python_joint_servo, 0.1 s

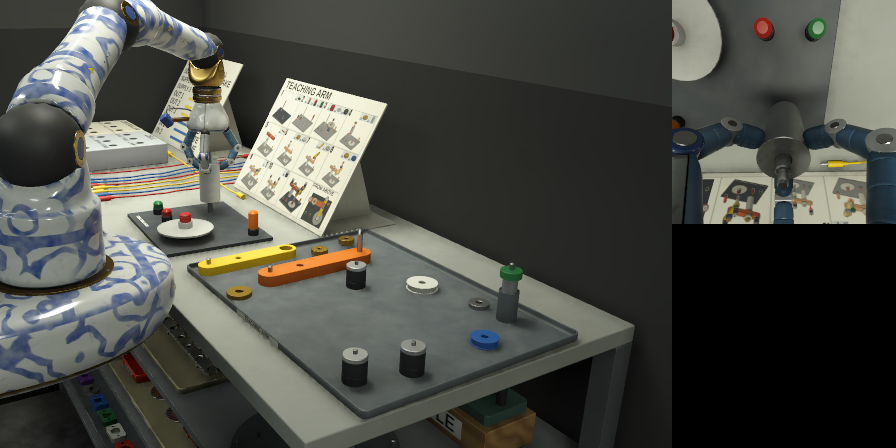R joints -63 62 -30 52 27 73 -22, 452 479 103, -1 -2 -100, 48 88 -2, 38, tips 0 -27 132, 23 14 132, -23 13 133. Torso joints 588. Base. Camera -49 -956 499, 47 82 -32, 87 -49 3
arm.servo_j([-1.107, 1.075, -0.531, 0.901, 0.477, 1.280, -0.393])
arm.gripper.move(0.038)
arm.move_thumb(0.000, -0.027, 0.132)
arm.move_index(0.023, 0.014, 0.132)
arm.move_middle(-0.023, 0.013, 0.133)
torso.move(0.588)
base.move(0.000, 0.000, 0.000)

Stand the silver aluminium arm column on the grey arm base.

arm.servo_j([-1.107, 1.096, -0.520, 0.922, 0.480, 1.236, -0.397])
arm.gripper.move(0.023)
arm.move_thumb(0.000, -0.019, 0.127)
arm.move_index(0.010, 0.007, 0.126)
arm.move_middle(-0.012, 0.007, 0.127)
